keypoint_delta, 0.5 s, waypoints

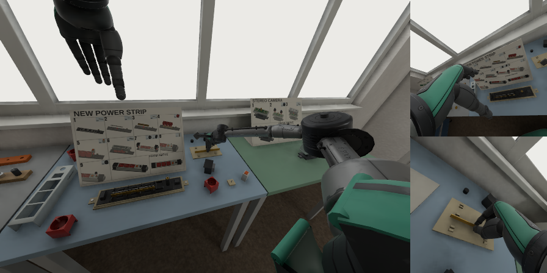R 57 486 605, -3 100 9, -18 -9 98, 0, tips 15 41 124, 16 53 126, 7 44 67, -10 40 60, -22 40 54. L -180 85 298, 0 100 0, 57 0 -82, 96, tips 15 12 123, 21 -106 124, 4 -106 125, -13 -107 122, -28 -104 102. Base. Camera 510, 5 55 83, 100 -9 0

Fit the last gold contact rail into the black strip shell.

R491443432t500508497i501493498m500500499r500500500l500500500 L500499499501500501500500501 B500500500
